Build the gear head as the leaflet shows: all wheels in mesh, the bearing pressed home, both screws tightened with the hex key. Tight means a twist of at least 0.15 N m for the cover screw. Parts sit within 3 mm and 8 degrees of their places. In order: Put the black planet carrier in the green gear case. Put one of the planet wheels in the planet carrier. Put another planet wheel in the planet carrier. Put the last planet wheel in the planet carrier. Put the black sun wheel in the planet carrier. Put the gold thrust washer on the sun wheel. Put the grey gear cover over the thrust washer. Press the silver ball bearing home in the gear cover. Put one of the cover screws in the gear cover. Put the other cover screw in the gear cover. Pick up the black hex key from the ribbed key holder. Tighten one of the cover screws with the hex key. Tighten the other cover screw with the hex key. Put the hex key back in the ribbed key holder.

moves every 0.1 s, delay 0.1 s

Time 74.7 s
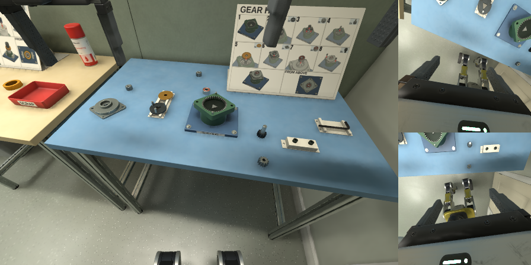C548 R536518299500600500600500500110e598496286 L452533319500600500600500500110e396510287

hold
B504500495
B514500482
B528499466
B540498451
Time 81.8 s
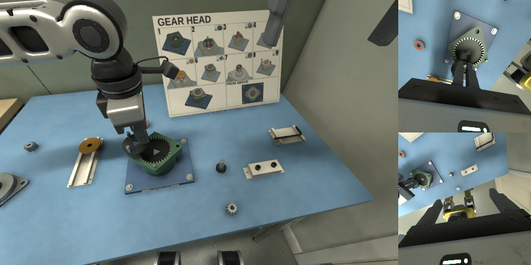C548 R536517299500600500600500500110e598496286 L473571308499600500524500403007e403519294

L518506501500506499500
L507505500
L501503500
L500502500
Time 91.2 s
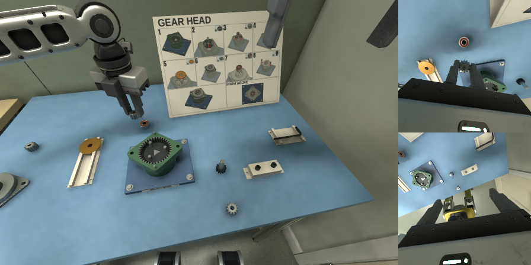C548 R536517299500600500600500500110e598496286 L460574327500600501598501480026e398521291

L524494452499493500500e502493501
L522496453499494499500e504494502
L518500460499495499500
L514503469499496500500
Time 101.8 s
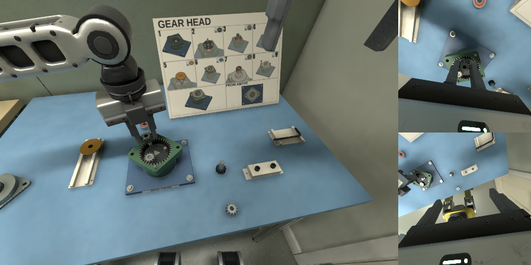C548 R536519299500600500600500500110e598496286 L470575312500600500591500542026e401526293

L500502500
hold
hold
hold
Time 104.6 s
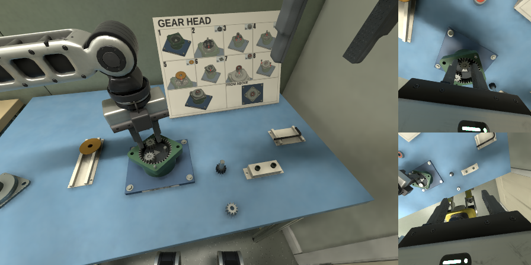C548 R533527297500600500600500494053e600494283 L469576312500600500590500543033e400527293

R489543486500508500500e503505502 L479479496
R488546485500508500500e500509506 L468479494
R487546486500508500500e496510509 L462479492
R486545488500508501500e493514514 L459478491
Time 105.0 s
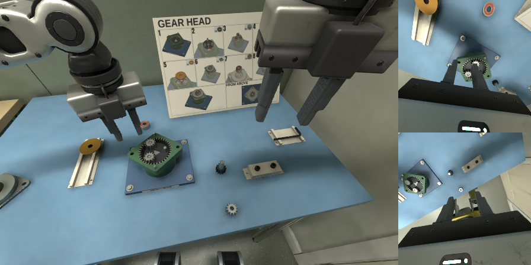C548 R529545291500600500599500483048e599497286 L457567309500600500590499543033e390523284

R487546489500509501500e490516517 L457478492
R488547489500509500500e487515517 L455478492
R488547488500508500500e485514517 L454479492
R490546486500508500500e484514516 L454480493
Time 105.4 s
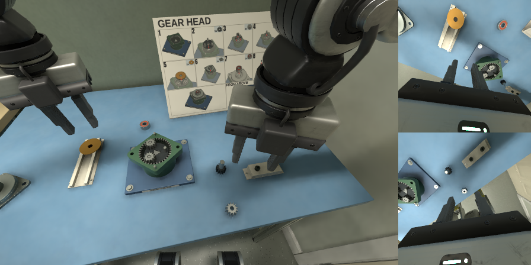C548 R523569285500600500595500469048e594504293 L435557305501600500590499543033e379522267

R493543484500508501500e484515515 L455480494
R495540482500507501500e485516514 L456480494
R498533485500506500500 L459482493
R500526490500504500500 L463484491
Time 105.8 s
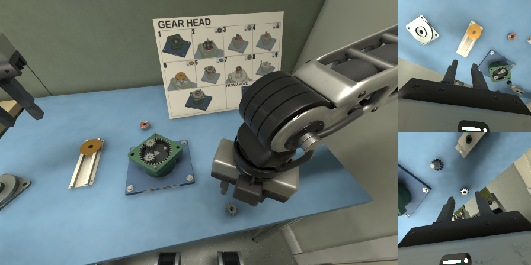C548 R521586278500600500591500459048e587511300 L416549302501600500590499543033e373523253

R500518496 L473487493e497498483
R500511499 L483492496e498495488
R500505500 L492496498e499496494
hold
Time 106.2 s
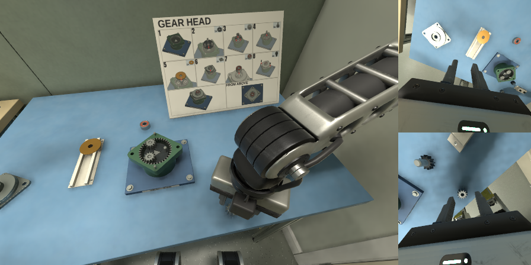C548 R521590277500600500591500459048e585515301 L409546300500600500590500543033e372523247

hold
hold
hold
R498502501500505500500
R497505502500510500500
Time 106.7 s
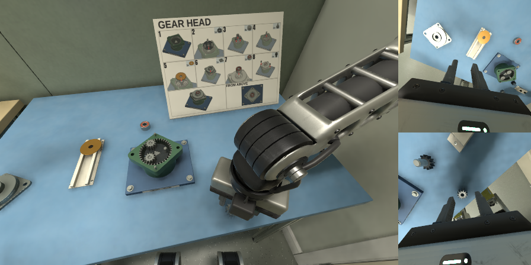C548 R520591278500600500590500456048e585515302 L409546300500600500590500543033e372523247

R497509502500512500500
R497511502501512500500
R498511501500508500500
R499509501
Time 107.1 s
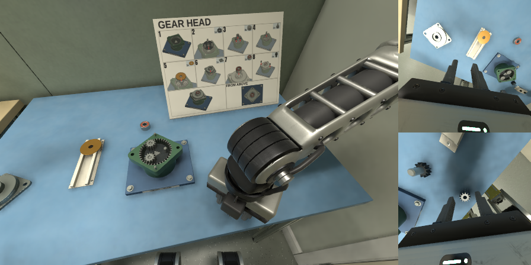C548 R519596278500600500581500442048e583519303 L409546300500600500590500543033e372523247

R500506500
R500503500
hold
hold
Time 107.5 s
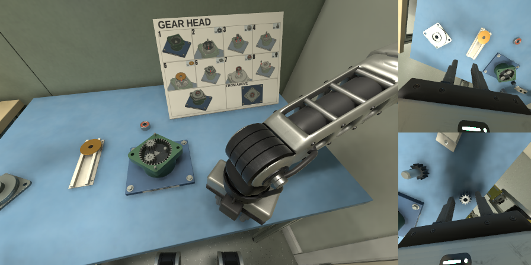C548 R519597278500600500582500442048e583520303 L409546300500600500590500543033e372523247

R500500500500500500460
R500500500500500500460
R500500500500500500467
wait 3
R500495500
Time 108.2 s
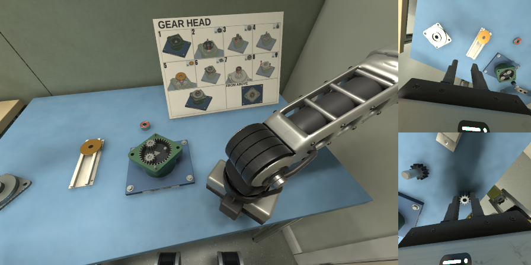C548 R519597278500600500582500442026e583520303 L409546300500600500590500543033e372523247

R499490500
R496483502
R492478507
R482477514
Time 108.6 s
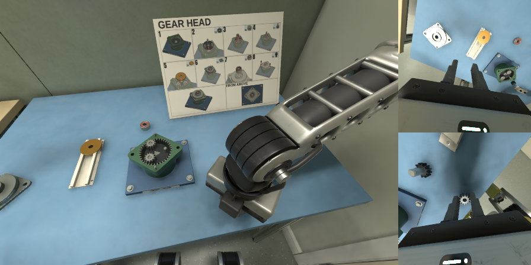C548 R518591279500600500582500442026e583516302 L409546300500600500590500543033e372523247

R473477521
R468477525e476486504
R466478526
R465479528501499500500
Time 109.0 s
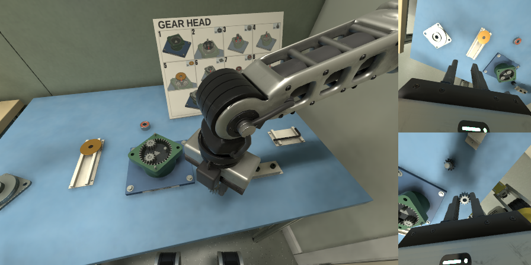C548 R506581289500600500582500442026e572510304 L409546300500600500590500543033e372523247

R464481530
R462486530
R462491528
R467497524
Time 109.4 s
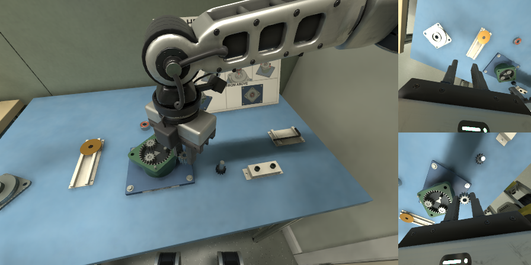C548 R489574302501600500582500443026e558509306 L409546300500600500590500543033e372523247

R476503519
R487507511
R495507504
R499505501 L500500500
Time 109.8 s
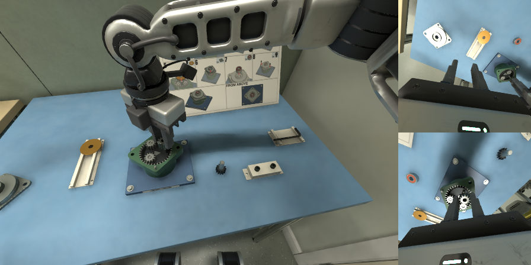C548 R480575308500600500582500443026e551512306 L409546300500600500590500543033e372523247

hold
hold
R500500500
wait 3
R501502500500499500500
R502504501
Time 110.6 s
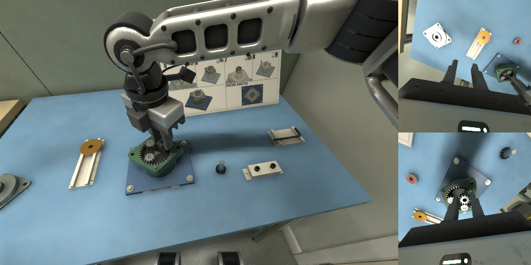C548 R480576309500600501582500443026e551512307 L409546300500600500590500543033e372523247

R501505501
R500505501
R500505500
R500505500
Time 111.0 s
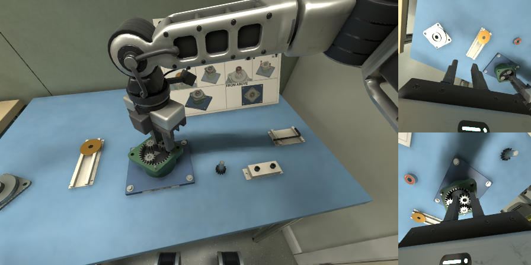C548 R481578309500600501582500443026e551513307 L409546300500600500590500543033e372523247

R500505500
R500505500
R500505500
R500505500
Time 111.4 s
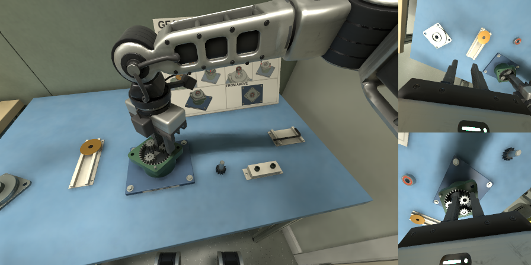C548 R481581309500600501582500443026e551515307 L409546300500600500590500543033e372523247

R501504500
R501503499
hold
R500500500
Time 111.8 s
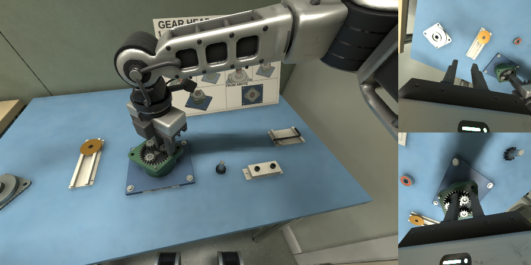C548 R481581309500600501582500443026e551515307 L409546300500600500590500543033e372523247

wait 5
R500500500500500500514
R500500500500500500507
hold
hold
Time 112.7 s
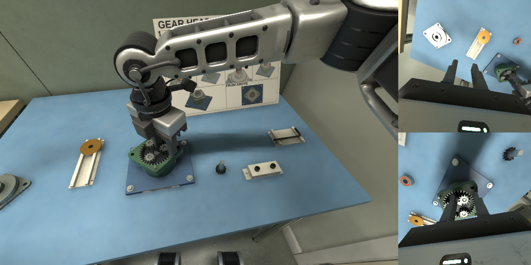C548 R481581309500600501582500443033e551515307 L409546300500600500590500543033e372523247

hold
hold
R500496500
R500491499500500500504
R505486499
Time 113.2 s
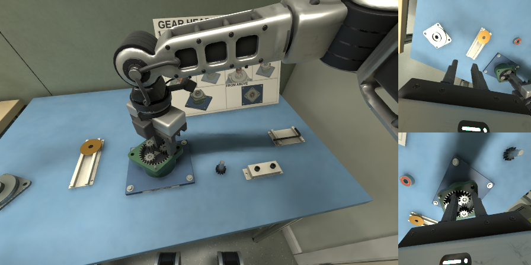C548 R481580309500600501582500443037e551514307 L409546300500600500590500543033e372523247

R511485499500500500505
R524490497
R536496494
R544502493
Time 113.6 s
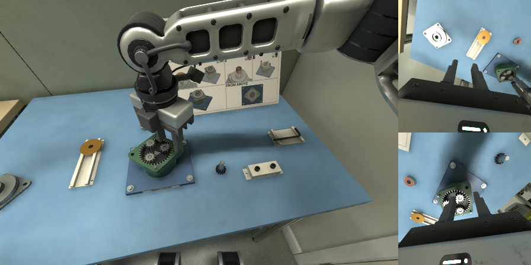C548 R489575308500600501583500444042e562511306 L409546300500600500590500543033e372523247

R546507493
R545510493
R541513494
R531514495
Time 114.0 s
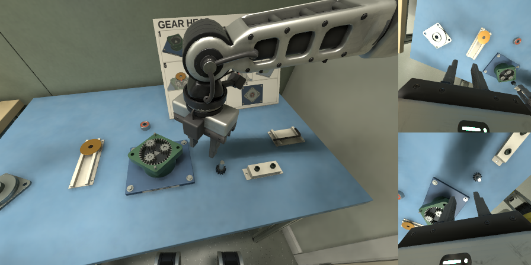C548 R510579304500600501582501443042e581514303 L409546300500600500590500543033e372523247

R521513497
R510510500
R503507500e502500499
R500503501500501500500
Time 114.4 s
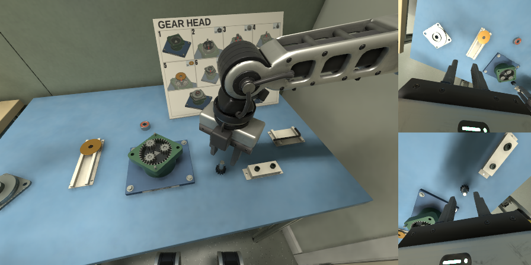C548 R516584304500600501582500443042e586515301 L409546300500600500590500543033e372523248

hold
hold
hold
R500504498
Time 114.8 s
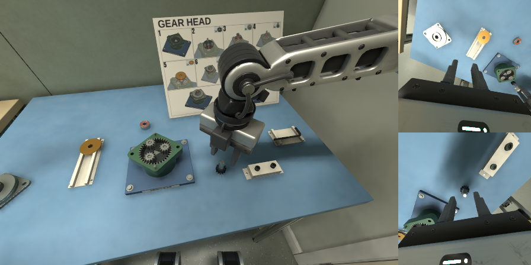C548 R516584304500600501582500443042e586515301 L409545300500600500590500543033e372522248

R500509497
R499513498
R499515499
R499515501
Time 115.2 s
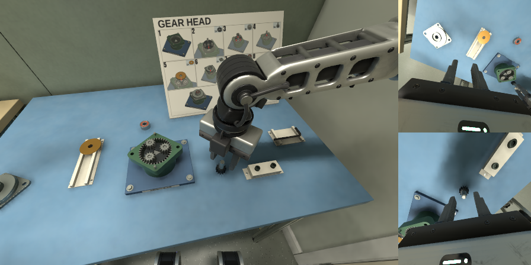C548 R516589303500600501582500443042e586518302 L409545300500600500590500543033e372522248

R500514501
R500510501
R499505500
hold
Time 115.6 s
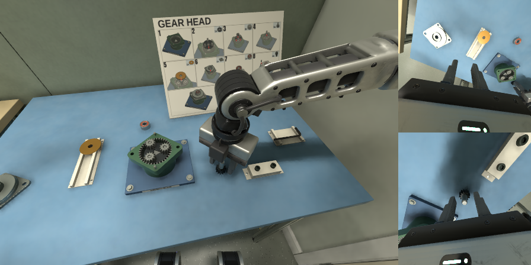C548 R516593303500600501582500443042e585520302 L409545300500600500590500543033e372522248

hold
R500500500500499500460
hold
hold
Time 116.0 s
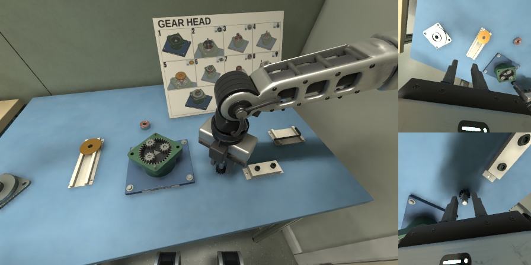C548 R516593303500600501583500444011e585520302 L409545300500600500590500543033e372522248

hold
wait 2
R500495500
R499489501
R494482501
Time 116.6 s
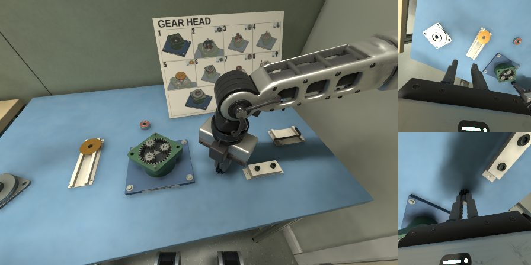C548 R515591303500600501583500444011e585519302 L409545300500600500590500543033e372522248

R488476501
R476471502500499500500
R466469503
R459470503500498500500e461483507
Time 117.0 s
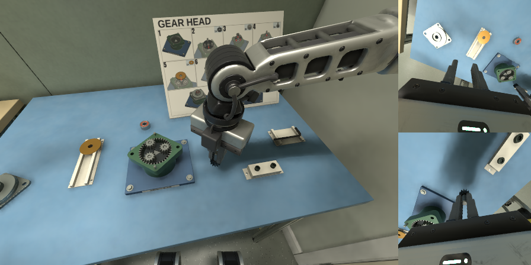C548 R505579304500600500583500444011e576513304 L409545300500600500590500543033e372522248

R455473504500498500500e457484505
R452480505500498500500e454490504
R452487505500498501500e454496502
R458496504500498501500
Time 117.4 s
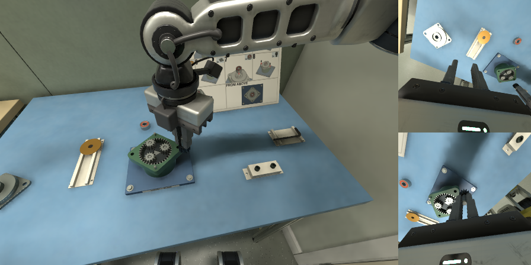C548 R487571306500600500585500447011e556509306 L409546300500600500590500543033e372523247

R467502504
R480505504
R492506503
R498505501
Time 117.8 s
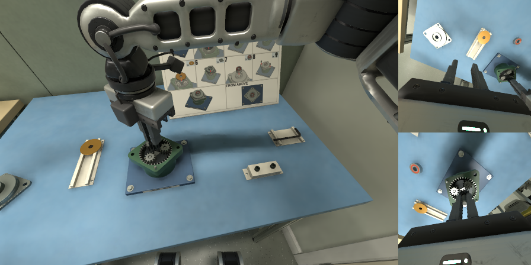C548 R475571308500600500585500448011e546511306 L409546300500600500590500543033e372523247

hold
hold
hold
hold
R500501500500497500500
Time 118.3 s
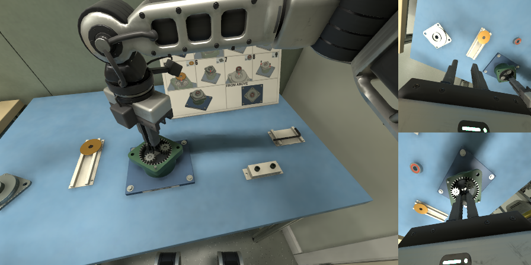C548 R475572308500600500585500448011e546511306 L409546300500600500590500543033e372523247

R500502500500493500500
R500503499500491500500
R500503499500491500500
R500503499
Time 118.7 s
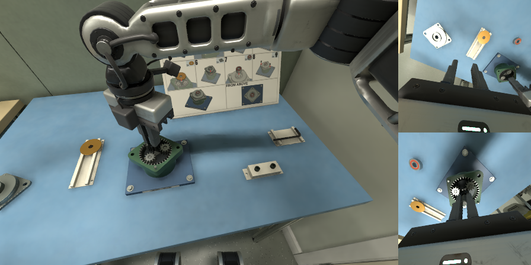C548 R475573307500600500590500457011e546512306 L409546300500600500590500543033e372523247

R500502499500502500500
R500501499500508500500
R500501500500511500500
R500501500500512500500
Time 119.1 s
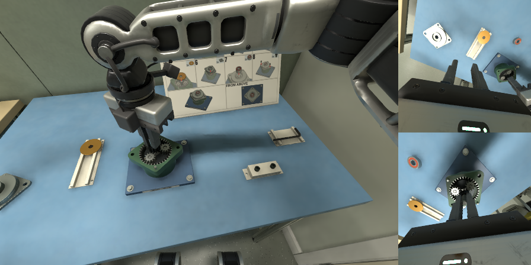C548 R475574307500600500587500450011e546512306 L409546300500600500590500543033e372523247

R500500500500512500500
R500500500500508500500
R500501500500500500500
R500502500500494500500
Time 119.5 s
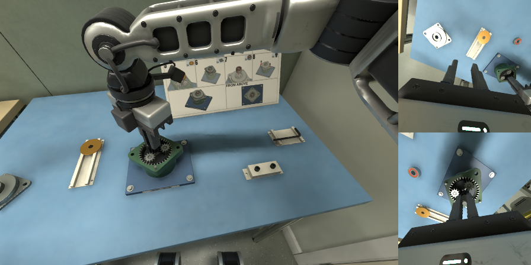C548 R475575307499600500581501442011e546512306 L409546300500600500590500543033e372523247

R500502500500492500500
R500503500500494500500
R500504500
R500506500
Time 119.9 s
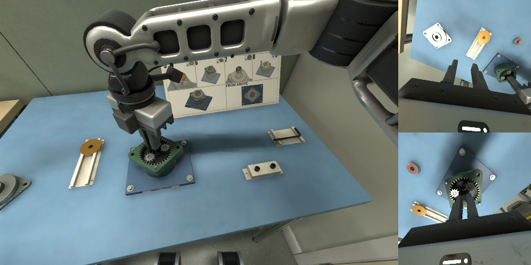C548 R475576307499600500586501448011e546513306 L409546300500600500590500543033e372523247

R500506500
R500505500
R500504500
hold
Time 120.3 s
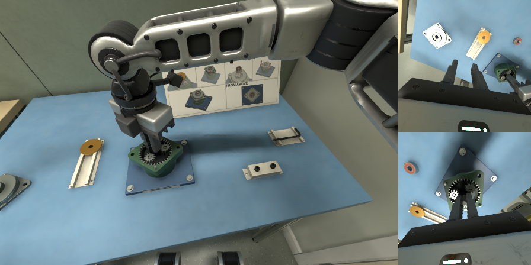C548 R475578307499600500586500448011e546515306 L409546300500600500590500543033e372523247

R500501500
hold
hold
R500501500500500500514
R500501500500500500511
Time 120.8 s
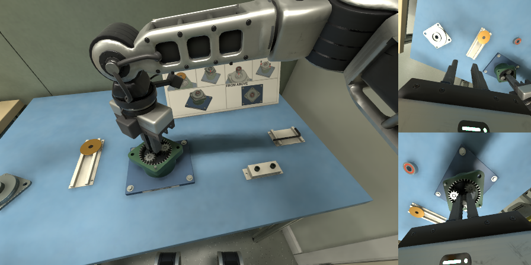C548 R475579307500600500586501448025e546515307 L409546300500600500590500543033e372523247

hold
hold
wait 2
R500495500 L502506503500501500511
R500490500 L504514507500503500520
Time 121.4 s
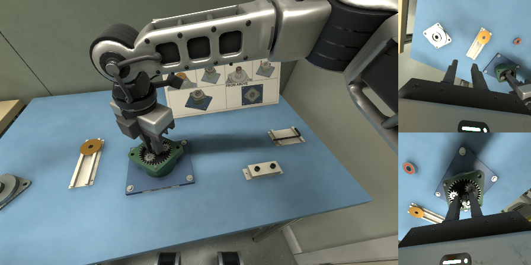C548 R475579307500600500586500448022e546514306 L409546301500600500590500543034e372523248

R501484500 L506523512500505500500
R503479500 L509532516500507500511
R512479499 L511539519500508500500
R524482498 L512542520500508500509
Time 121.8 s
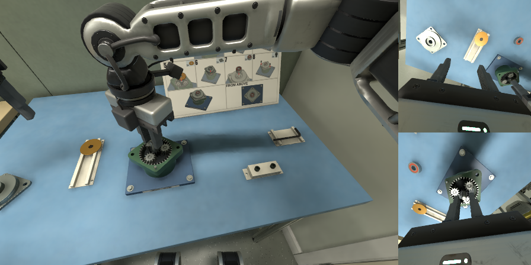C548 R476571307499600500586501449022e549510306 L413558306500600500594500535064e373524251

R537488498 L513543521501508500500
R546492497 L513543522501508500505
R549495495e548494494 L512541521500508500500
R550496494 L511539520500507500500
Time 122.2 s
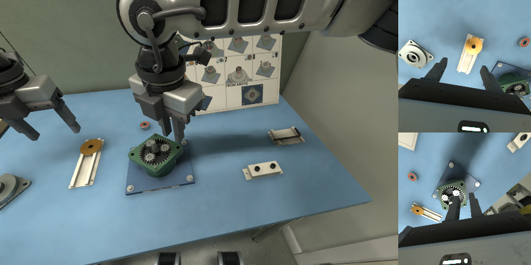C548 R493566306499600501586501448022e568507304 L418577316500600500597500523078e375527260

R550494494 L507533515501505500500
R550491496 L504525508501503500500e503503509
R550491496 L502515504501502500500
R550493495 L500508501
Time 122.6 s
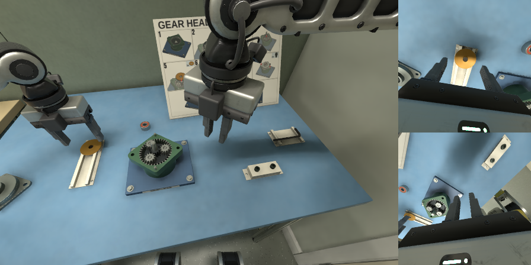C548 R515563304499600501586501448022e590508297 L421591321500600500599500516078e377530265

R549495494 L500504500
R546497495 L500501500
R535498497
R521498498 L500500500
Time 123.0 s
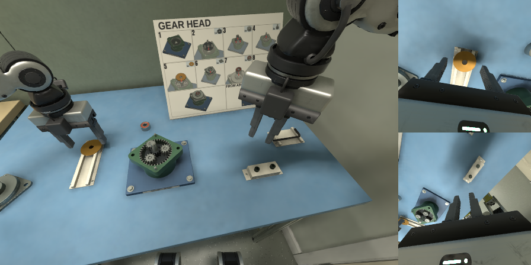C548 R536561301499600501586501448022e607512285 L421593321500600500599500515078e377530265

R509498499
R503499500
hold
hold
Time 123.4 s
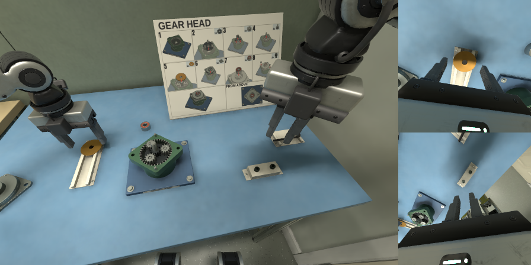C548 R540561301499600500586501448022e609512284 L421593321500600500599500515078e377530265

Re498504501 L500504500e500507499
L500508499
L500510499
L500510500
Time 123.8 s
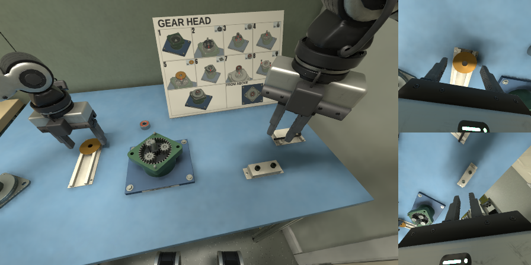C548 R540559301499600500586501448022e609512284 L421594321500600500599500515078e377531264

L500507500
L500503500
hold
hold
